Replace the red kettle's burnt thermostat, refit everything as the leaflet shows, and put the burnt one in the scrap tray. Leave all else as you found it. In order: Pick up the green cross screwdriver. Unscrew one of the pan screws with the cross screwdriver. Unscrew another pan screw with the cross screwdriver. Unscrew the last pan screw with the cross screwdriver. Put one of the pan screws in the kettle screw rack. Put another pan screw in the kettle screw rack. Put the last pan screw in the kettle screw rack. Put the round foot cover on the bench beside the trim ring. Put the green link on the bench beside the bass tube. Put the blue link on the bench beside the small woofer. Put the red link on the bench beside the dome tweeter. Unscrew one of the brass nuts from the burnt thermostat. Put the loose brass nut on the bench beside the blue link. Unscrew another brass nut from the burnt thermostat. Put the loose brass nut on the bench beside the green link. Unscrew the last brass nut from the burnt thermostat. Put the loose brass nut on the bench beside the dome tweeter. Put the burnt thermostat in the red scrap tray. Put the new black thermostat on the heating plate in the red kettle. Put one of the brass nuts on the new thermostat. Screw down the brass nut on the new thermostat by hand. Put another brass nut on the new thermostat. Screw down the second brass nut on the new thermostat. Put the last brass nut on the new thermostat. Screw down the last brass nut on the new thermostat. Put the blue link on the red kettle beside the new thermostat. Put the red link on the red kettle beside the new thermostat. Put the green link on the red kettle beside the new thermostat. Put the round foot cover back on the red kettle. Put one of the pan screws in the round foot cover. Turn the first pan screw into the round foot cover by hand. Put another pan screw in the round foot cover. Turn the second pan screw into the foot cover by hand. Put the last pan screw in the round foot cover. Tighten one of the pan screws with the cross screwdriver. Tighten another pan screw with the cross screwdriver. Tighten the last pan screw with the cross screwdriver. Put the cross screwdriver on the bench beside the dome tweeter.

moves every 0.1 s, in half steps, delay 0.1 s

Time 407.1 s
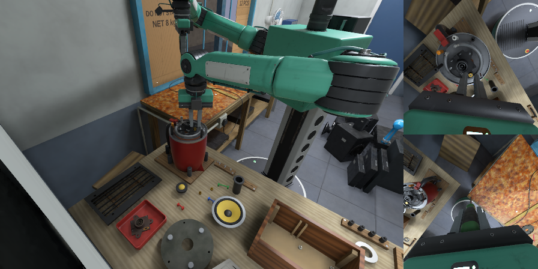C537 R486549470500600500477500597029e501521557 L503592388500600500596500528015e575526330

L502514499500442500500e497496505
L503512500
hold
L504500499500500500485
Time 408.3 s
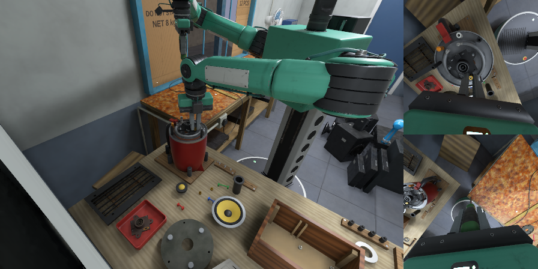C537 R486549470500600500477500597029e501521557 L503595388500600500600500503009e574528330

L503500500501598502500
L503500500501600502500
L502500499500600500500
L502500499500600500500
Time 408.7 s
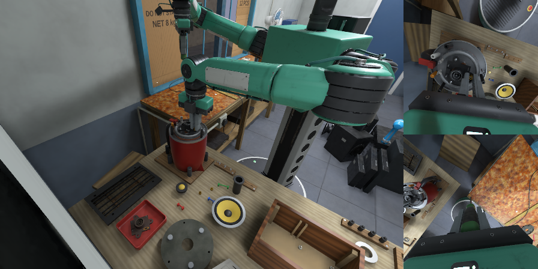C537 R486549470500600500477500597029e501521557 L503595388500600500575500434009e575531329

L503500500500600500500e497504502
L503500500501600502500
L501500502501600502500
L501500502500600500500
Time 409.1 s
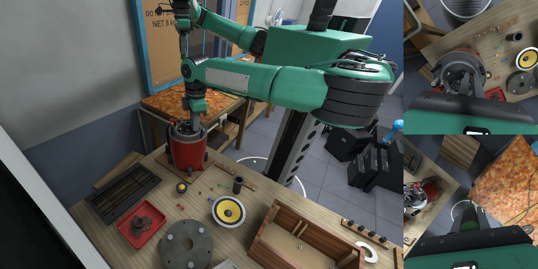C537 R486549470500600500477500597029e501521557 L503595388500600500508500400009e575532329

L501500502500600500500
L501500502501600502500
L503500500501600502500
L503500500500602500500
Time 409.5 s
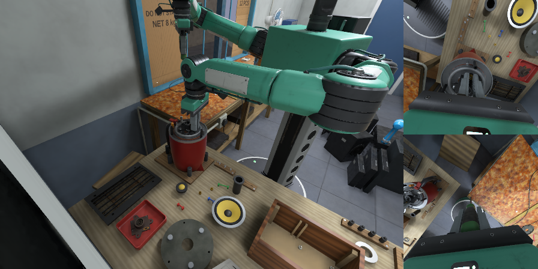C537 R486549470500600500477500597029e501521557 L503595388500600500437500422009e575534329

L501500502500600500500
L502500503500600500500e497504502
L502500503500600500500
L502500503502600499500
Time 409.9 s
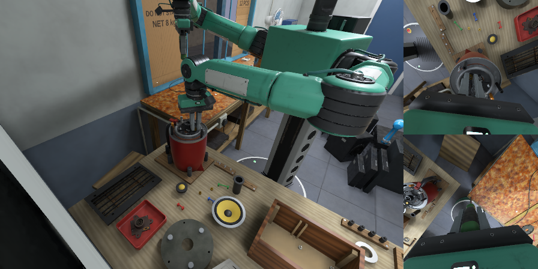C537 R486549470500600500477500597029e501521557 L503595388500600499401500487009e574535329

L502500503502600499500
L504500502501592502500
L504500502501558502500
L503500500502522499500
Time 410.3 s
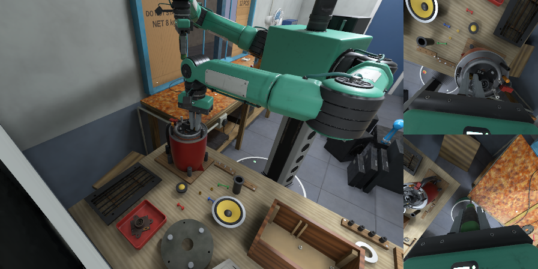C537 R486549470500600500477500597029e501521557 L503595388499600500412500547009e574537328

hold
L504500502
L504500502500498500515
L504500502500498500503
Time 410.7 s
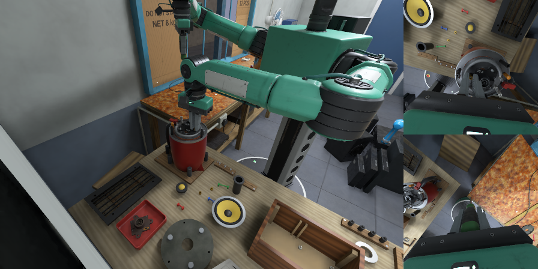C537 R486549470500600500477500597029e501521557 L503595388500600500413500549012e574537328

L504498502
L500488500
L499476498500492500500
L502476499500458500500
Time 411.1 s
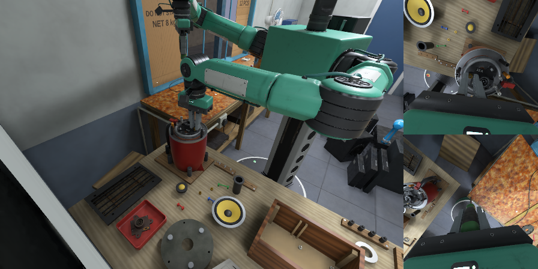C537 R486549470500600500477500597029e501521557 L502593388500600500412500547012e574536329

L503482498501420502503
L505490496501402502500e500484503
L504496499500400500500
L504498499500400500500
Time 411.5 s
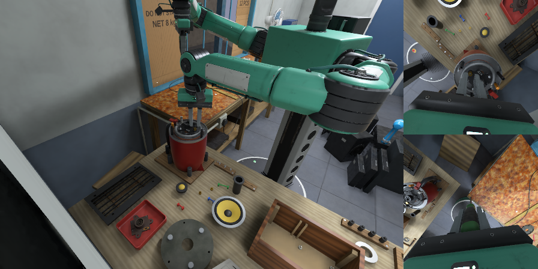C537 R486549470500600500477500597029e501521557 L502591388500600500402500481015e575533329

L504498499500400500500
L504498499500400500500
L503498500500400500500
L503498500500400500500
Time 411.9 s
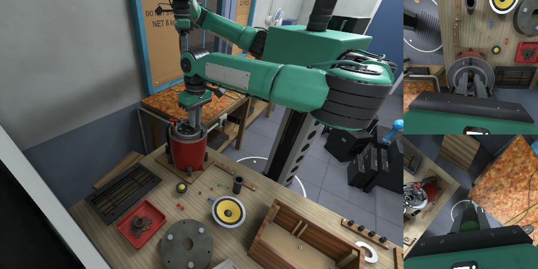C537 R486549470500600500477500597029e501521557 L503591388500600500442500418015e575532329

L503500500500402500500
L503500500498402501500e498488504
L502498499498400501500
L503496500501400502500
